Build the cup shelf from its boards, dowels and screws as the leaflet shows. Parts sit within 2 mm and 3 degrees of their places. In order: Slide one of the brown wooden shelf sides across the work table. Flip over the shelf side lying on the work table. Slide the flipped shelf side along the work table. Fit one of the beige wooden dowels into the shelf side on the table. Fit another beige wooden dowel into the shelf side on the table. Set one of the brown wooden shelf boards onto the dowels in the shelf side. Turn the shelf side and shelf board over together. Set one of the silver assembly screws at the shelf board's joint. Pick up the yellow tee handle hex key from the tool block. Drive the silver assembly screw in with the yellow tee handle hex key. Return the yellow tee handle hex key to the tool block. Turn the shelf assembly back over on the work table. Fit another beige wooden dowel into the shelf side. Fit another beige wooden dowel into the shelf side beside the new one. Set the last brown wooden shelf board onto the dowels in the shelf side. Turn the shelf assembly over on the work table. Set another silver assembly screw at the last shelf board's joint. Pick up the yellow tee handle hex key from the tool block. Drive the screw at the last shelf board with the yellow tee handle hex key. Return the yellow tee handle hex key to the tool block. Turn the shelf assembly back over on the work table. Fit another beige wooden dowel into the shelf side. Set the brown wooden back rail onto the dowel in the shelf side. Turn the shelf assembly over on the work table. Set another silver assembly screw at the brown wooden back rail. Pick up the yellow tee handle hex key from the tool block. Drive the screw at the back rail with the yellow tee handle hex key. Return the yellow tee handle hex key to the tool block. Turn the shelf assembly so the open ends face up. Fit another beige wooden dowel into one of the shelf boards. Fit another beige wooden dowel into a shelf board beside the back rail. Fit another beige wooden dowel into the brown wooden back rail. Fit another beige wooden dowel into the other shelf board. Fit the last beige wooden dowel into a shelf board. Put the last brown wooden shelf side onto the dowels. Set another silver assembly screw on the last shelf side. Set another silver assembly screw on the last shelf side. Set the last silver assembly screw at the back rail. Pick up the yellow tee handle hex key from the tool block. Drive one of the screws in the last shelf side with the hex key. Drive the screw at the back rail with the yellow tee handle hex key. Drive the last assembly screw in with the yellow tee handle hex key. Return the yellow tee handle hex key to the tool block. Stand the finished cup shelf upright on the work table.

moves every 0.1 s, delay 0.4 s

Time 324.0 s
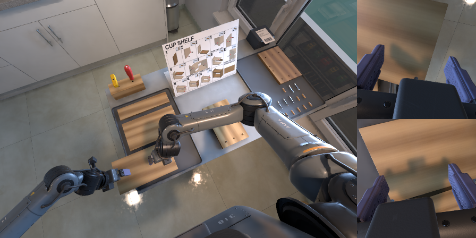C570 R478688268476597490411474462094e563617302 L429695246514599505409515461094e378598188

R513493504506493511500 L500503500506500487500
R515491504506491513500 L500503500507500485500
R517491504506491513500 L501504500507500484500
R516491504507492512500 L501504501507500484500
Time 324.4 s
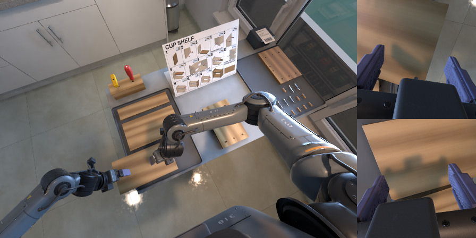C570 R480687268472595491415471457094e568617302 L429695246520598508410521461094e377597185

R516491504507492512500 L500503501507500484500
R516490504507491513500 L499503500507500484500
R517490504507490514500 L500503500507499485500
R517490505507491514500 L502502501506499485500
